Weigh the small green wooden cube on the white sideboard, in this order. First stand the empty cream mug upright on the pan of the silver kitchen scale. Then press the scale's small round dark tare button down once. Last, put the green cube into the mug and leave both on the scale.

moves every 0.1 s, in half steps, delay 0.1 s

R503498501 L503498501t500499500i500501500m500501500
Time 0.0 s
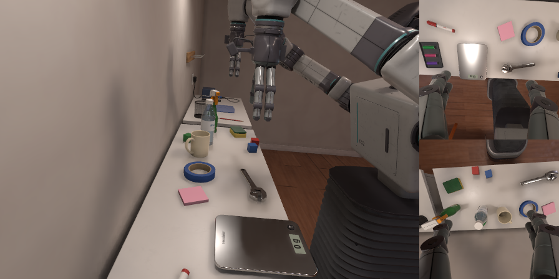C522 R526526510500600501495501400126t500425646i512574647m488574647e598508559 L530533391501600501505499600126t500575645i512426647m488426647e593514330

R501504497498508501500t500506500i500494500m500494500 L509504491503508501500t500494500i500506500m500506500
R495514496497522504500t500509500i500492500m500492500e503498501 L520514473505518502500t500488500i500512500m500512500e525504471
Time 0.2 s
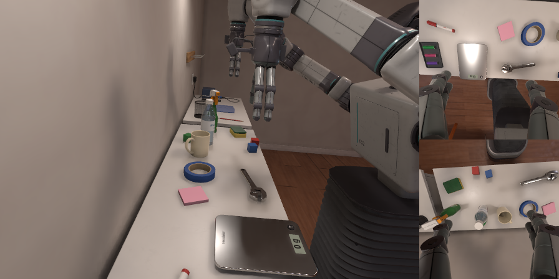C522 R526526510500600501495501400126t500425646i512574647m488574647e598508559 L530533391501600501505499600126t500575646i512427647m488427647e593514330

R492526493494538506500t500507503i500495502m500495502e504502507 L531528452509532504500t500488500i500512500m500512500e552504445
R488534491490550507500t500500499i500500499m500500499e504512511 L539538433513544507500t500490500i500511500m500511500e566518430
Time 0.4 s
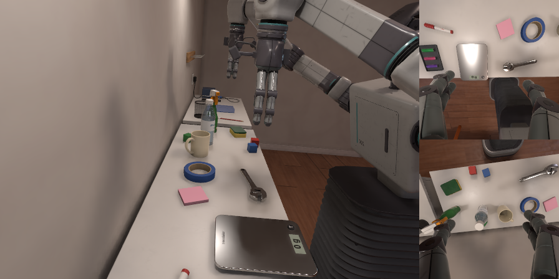C522 R524529509499600500485499401119t500432646i512567647m488567647e598508560 L532535387500600503514497599115t500567646i512435647m488435647e596515327

R484540488489556508500t500501499i500497499m500497499e501518515 L544544426515550508500t500493500i500511500m500511500e573542429
R483548486488558507500t500501498i500498499m500498499e500522512 L546554425515552508500t500495500i500511500m500511500e571558430
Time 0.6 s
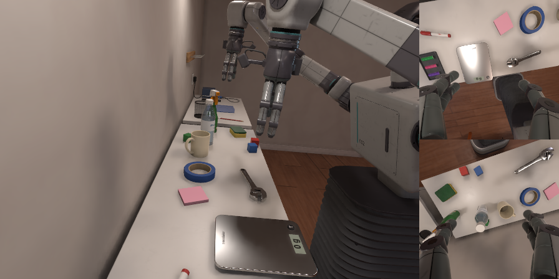C522 R523533508496600496467495406119t500432647i512568647m488568647e599508562 L536540380498600508530493595103t500561646i512441647m488441647e604516319

R482544487485560506500t500503499i500497499m500497499e500518512 L546552425516554509500t500495500i500511500m500511500e579558436
R482544487484560504500t500506501i500495501m500495501e500520512 L549554423516554512500t500494500i500511500m500511500e585558442
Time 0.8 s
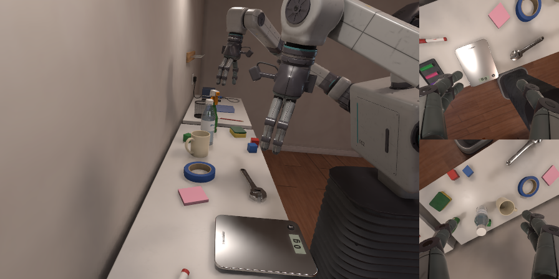C522 R521538506492599493448490415115t500433646i512565647m488565647e600510563 L540545373497599514548489587093t500558646i512448647m488448647e611522312

R481542490484560504500t500516503i500487502m500487502e499518510 L551550422515554515500t500493500i500511500m500511500
R483542489482560505500t500502501i500497501m500497501e500518512 L552548424513552516500t500492500i500511500m500511500
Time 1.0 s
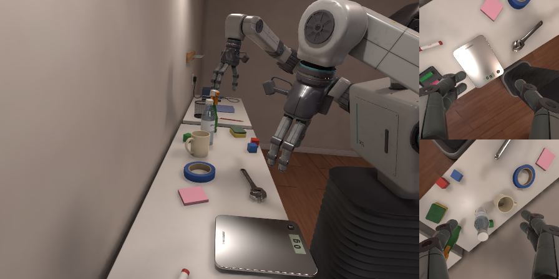C522 R518543505489599490431485429110t500436646i512563647m488563647e600512565 L545551365496598520564487575084t500555646i512454647m488454647e621528305

R484546491481558503500t500497499i500503499m500503499e500522512 L551552427513552516500t500491500i500512500m500512500
R482550492479560500500t500492498e500524512 L548554424512552518500t500491500i500512500m500512500
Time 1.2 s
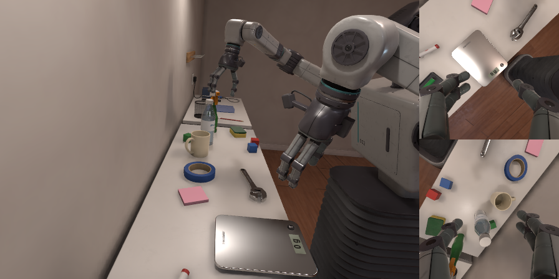C522 R516547503485598487418480446099t500442647i512558648m488558648e601514567 L551556357495596526578488562073t500550646i512460647m488460647e632533301

R481548490479560500500e499522510 L544552426511550519500t500491500i500512500m500512500
R482544487479558500500e500518509 L540544431511546519500t500492500i500512500m500512500
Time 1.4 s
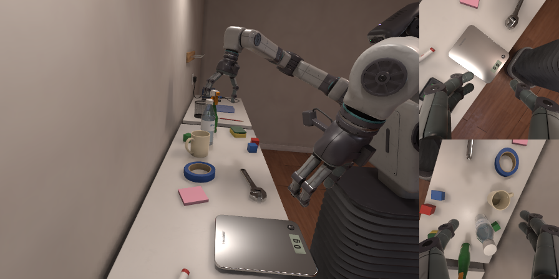C522 R514553502482597483408478467109t500436646i512562647m488562647e601516568 L555563349493595531588491546061t500544646i512467647m488467647e642538298

R484544488477556499500 L536536444510538518500t500490500i500513500m500513500
R482544492476556497500 L529526457507528512500t500488500i500513500m500513500
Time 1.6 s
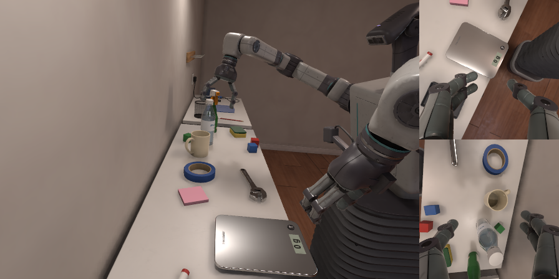C522 R512557500479596480404476488111t500436646i512563646m488563647e601518569 L559567343492593536595496531049t500540646i512474647m488474647e651542297

R482546492475558495500 L519514476502518508500t500488500i500511500m500511500
R479546491475558495500 Lt500487499i500506499m500506499
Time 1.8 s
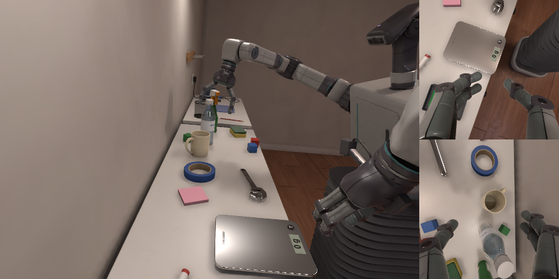C522 R510562499476594476403477509111t500436646i512563646m488563646e602520570 L562570338492592539597499523035t500533646i512481647m488481647e657544297

R481548490474556494500e497520504 L503498501t500487499i500504499m500504499
R483546489472554495500e497518504 L501496502500500500500t500487500
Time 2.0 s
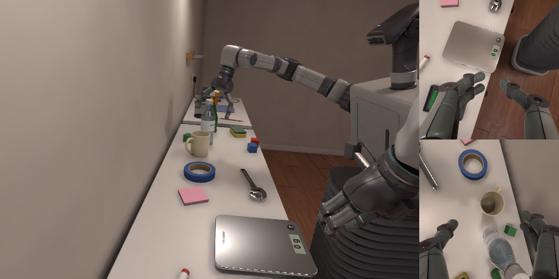C522 R507567498472592474407481532111t500436646i512563646m488563646e601523571 L562570338492592539598500521023t500525646i512485647m488485647e658545297

R485540490472552495500e500518504 Lt500497499i500504499m500504499
R486542492473548492500 Lt500492496i500510497m500510497
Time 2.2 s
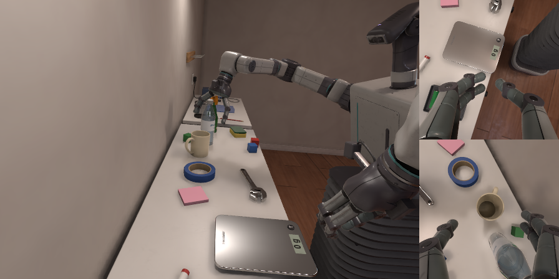C522 R505572496469590470415487550111t500436646i512563646m488563646e602524572 L562570338492592539598500521015t500518646i512486646m488486646e658544297

R487530493477540495500 Lt500497500i500500501m500500501
R491530496481532494500 Lt500492498i500503499m500503499
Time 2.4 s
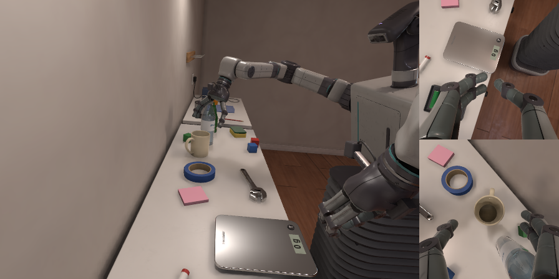C522 R503576495466588467424495565111t500436646i512563646m488563646e602526572 L562570338492592539598500521008t500516644i512491645m488491645e659543297

R494514497489520497500 Lt500503502i500495502m500495502
L503496501t500501500i500499500m500499500
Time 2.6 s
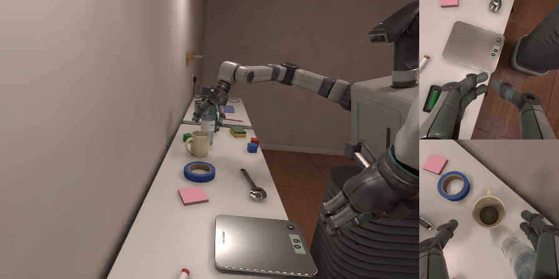C522 R502579494464587466431501572111t500436646i512563646m488563646e602528573 L562570338492592539598500521005t500512644i512490646m488490646e658543297

Lt500502502i500497501m500497501
R504496503498500501500
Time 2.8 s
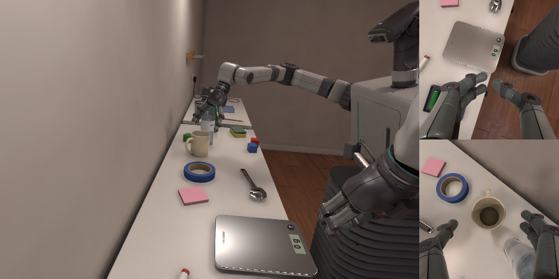C522 R501579494464587466432501574111t500436646i512563646m488563646e601529572 L562570338492592539598500521009t500515644i512489646m488489646e658543297

hold
hold
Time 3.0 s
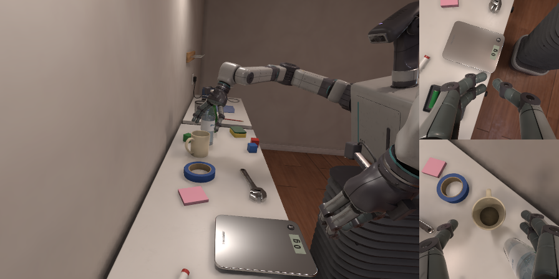C522 R502579494464587465432501574111t500436646i512563646m488563646e601529573 L562570338492592539598500521010t500515646i512488646m488488646e659543297

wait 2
R504494503 L504494503
hold
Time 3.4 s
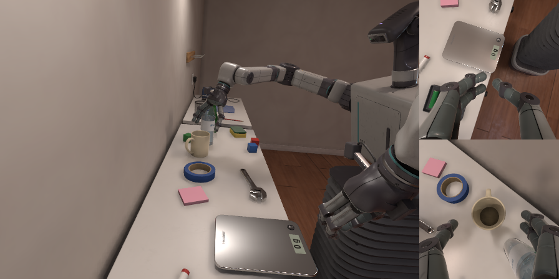C522 R502579494464587465432501574111t500436646i512563646m488563646e602529573 L562570338492592539598500521010t500514646i512488646m488488646e659543297

hold
hold
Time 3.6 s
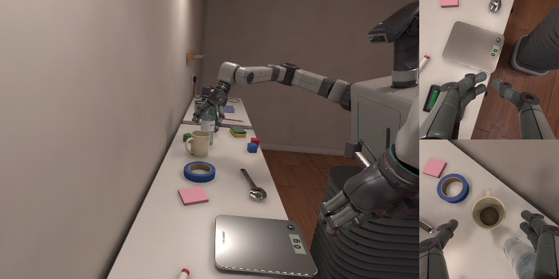C522 R502579494464587465432501574111t500436646i512563646m488563646e602529573 L562570338492592539598500521010t500514646i512488646m488488646e659543297

R498518496 L502496504
R493540492
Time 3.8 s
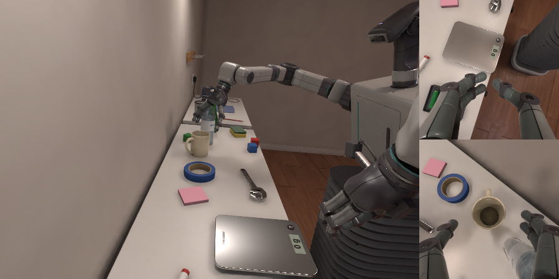C522 R502579494464587465432501574111t500436646i512563646m488563646e602529573 L562570338492592539598500521010t500514646i512488646m488488646e659543297

R490560485e480518484
R488562486e476516481
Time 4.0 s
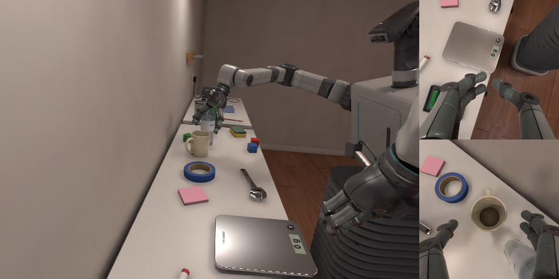C522 R501583493464587465432501574111t500436646i512563646m488563646e601530572 L562570338492592539598500521010t500514646i512488646m488488646e659543297

R488554486 L503496501
R491542491
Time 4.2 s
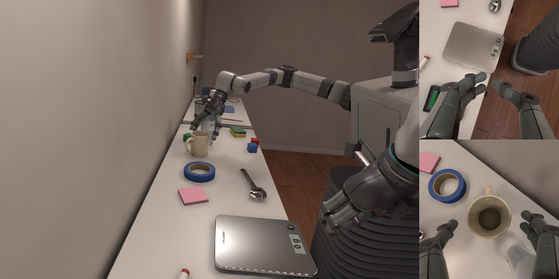C522 R499590492464587465432501573111t500436646i512563646m488563646e599532571 L562570338492592539598500521010t500514646i512488646m488488646e658544297

R495518496
hold
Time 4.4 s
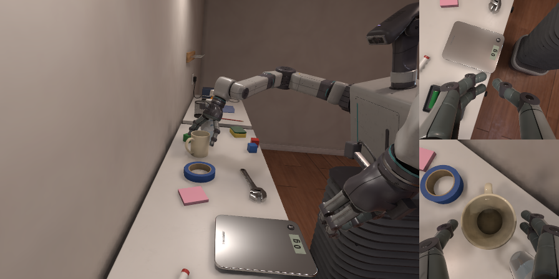C522 R498595491464587465432502574111t500436646i512563646m488563646e597534570 L562570338492592539598500521010t500514646i512488646m488488646e658544297

hold
hold
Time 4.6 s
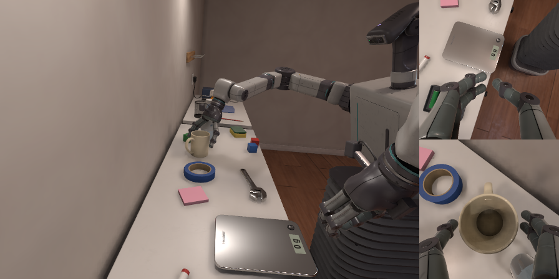C522 R498595490464587465432501574111t500436646i512563646m488563646e597534569 L562570338492592539598500521010t500514646i512488646m488488646e658544297

Rt500504500i500497500m500497500
Rt500510500i500491500m500491500
Rt500512500i500488500m500488500
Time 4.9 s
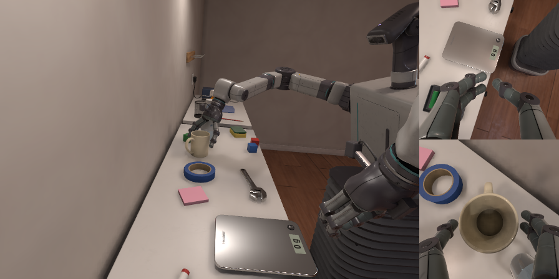C522 R498596490464587465432501574110t500436646i512563646m488563646e597534569 L562570338492592539598500521010t500514646i512488646m488488646e658544297

Rt500510500i500488500m500488500
Ri500488500m500488500
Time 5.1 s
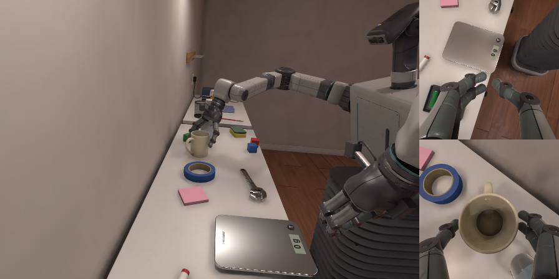C522 R498596490464587465432501574096t500443646i512556646m488556646e597534569 L562570338492592539598500521010t500514646i512488646m488488646e658544297

Rt500504500i500487500m500487500
Rt500504500i500488500m500488500
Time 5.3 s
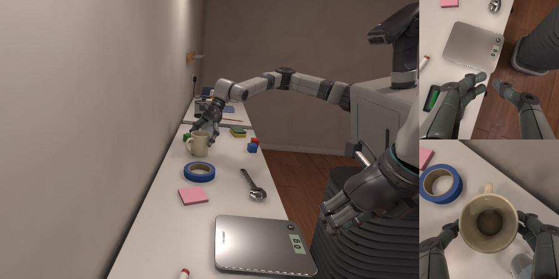C522 R498596490464587465432501574087t500447646i512551646m488551646e597534569 L562570338492592539598500521010t500514646i512488646m488488646e658544297

Rt500506500i500499500m500495500
Rt500508500m500495500
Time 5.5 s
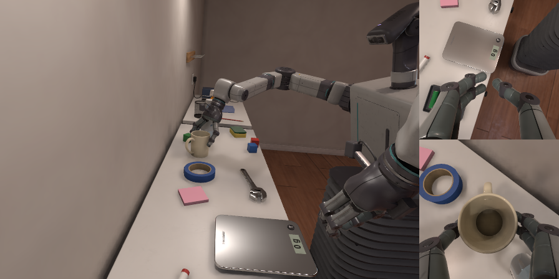C522 R498596490464587465432501574078t500449646i512545646m488544646e597534569 L562570338492592539598500521010t500514646i512488646m488488646e658544297

Rt500503500i500496500
Rt500512500i500487499m500488499
Rt500522498i500479497m500480497
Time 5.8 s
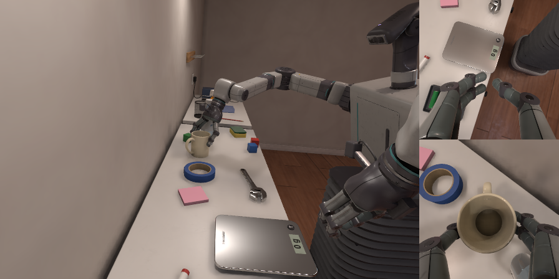C522 R498596490464587465432501574074t500452646i512543647m488541647e597534569 L562570338492592539598500521010t500514646i512488646m488488646e658544297

R503494501t500525497i500480497m500479496
R503472501t500528496i500478497m500477496
R504444498
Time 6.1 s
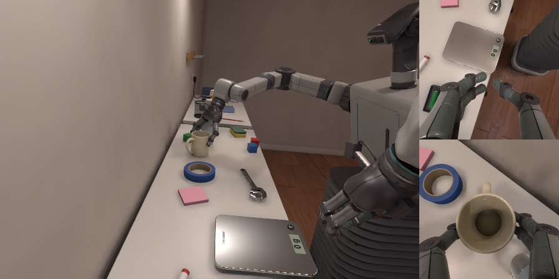C522 R498596490464587465432501574071t500452646i512541646m488539646e597534569 L562570338492592539598500521010t500514646i512488646m488488646e658544297

R509414484
R517408464500498500500i500478496e489464481
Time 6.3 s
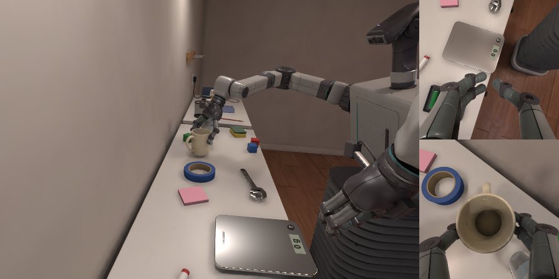C522 R498591490464587465432501574071t500452646i512540647m488539646e597533569 L562570338492592539598500521010t500514646i512488646m488488646e658544297

R525420432500494500500e480462468
R530450409500494500500e471472459
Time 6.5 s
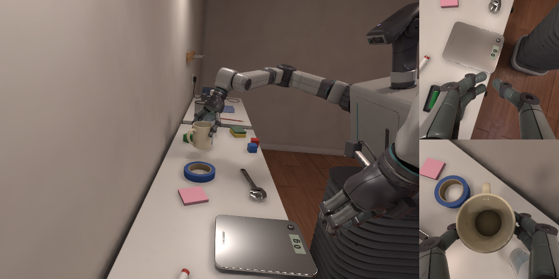C522 R499584488464587465432501573071t500452646i512540647m488539646e597529568 L562570338492592539598500521010t500514646i512488646m488488646e658544297

R536478394500494500500e465484453
R537490391500494500500e463490449
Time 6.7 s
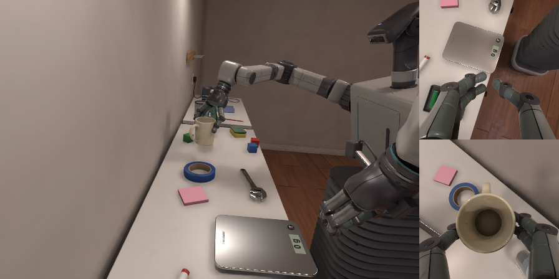C522 R501577480465587465430501572071t500452646i512540647m488539646e595526565 L562570338492592539598500521010t500514646i512488646m488488646e659544297

R534490391500492500500e464488442
R532492392498492501500e464490438
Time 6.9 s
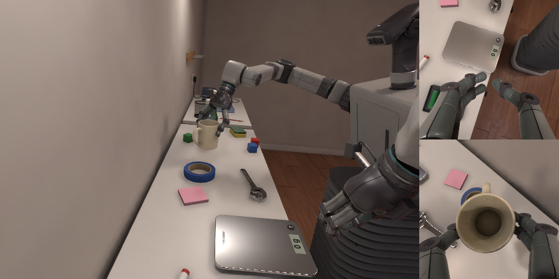C522 R505576466466587464429501570071t500452646i512540647m488539646e591524560 L562570338492592539598500521010t500514646i512488646m488488646e658545297

R532492392498494501500e465492435
R535498392498494501500e464496431
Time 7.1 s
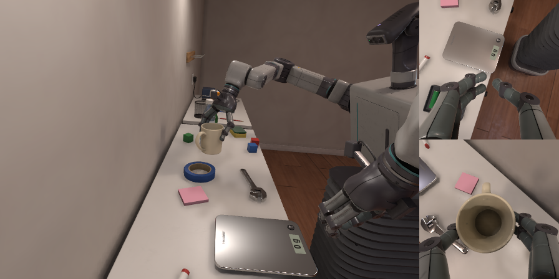C522 R508575455467587463427501568070t500452646i512540647m488539646e588523554 L562570338492592539598500521010t500514646i512488646m488488646e658544297

R532498396500494500500e468496429
R530494397498492501500e472494427
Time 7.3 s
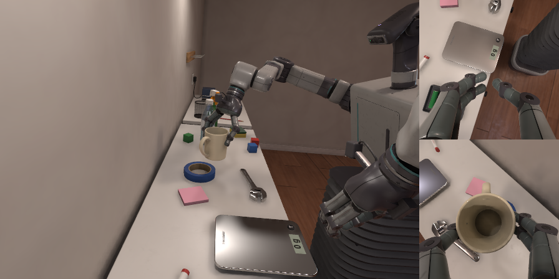C522 R512576443468587462425501567070t500452646i512540647m488539646e584522547 L563570338492592539598500521010t500514646i512488646m488488646e658544297

R535498397498492501500e473498421
R538500390498494501500e475500416
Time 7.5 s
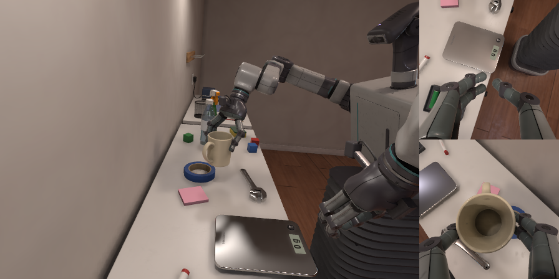C522 R515575432469587462424501565070t500452646i512540647m488539646e581521540 L562570338492592539598500521010t500514646i512488646m488488646e658544297

R538494390498494501500e479498411
R537498393500494500500e483502409
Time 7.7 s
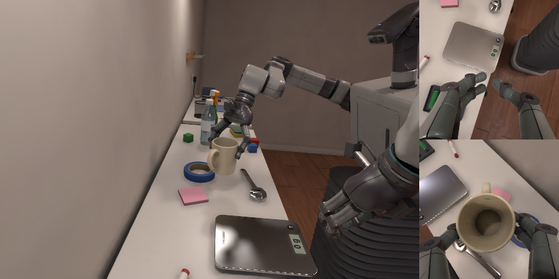C522 R518575420470587460422501563070t500452646i512540647m488539646e579520531 L562570338492592539598500521010t500514646i512488646m488488646e658544297

R535494397498494501500e490502410
R539498399498492501500e494504410
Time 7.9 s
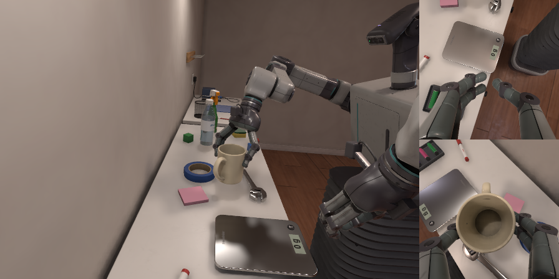C522 R522576409471587460421501561070t500452646i512540647m488539646e577520522 L562570338492592539598500521010t500514646i512488646m488488646e658544297

R538498398498492501500e497506406
R537500393500494500500e501512397
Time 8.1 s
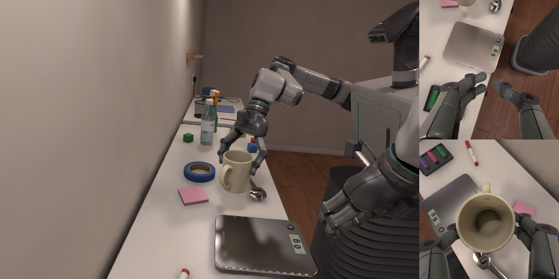C522 R525576398472587459419501559070t500452646i512540647m488539646e577520513 L562569338492592539598500521010t500514646i512488646m488488646e659543297

R531502394498494501500e506516399
R535502397499494503500e516514400
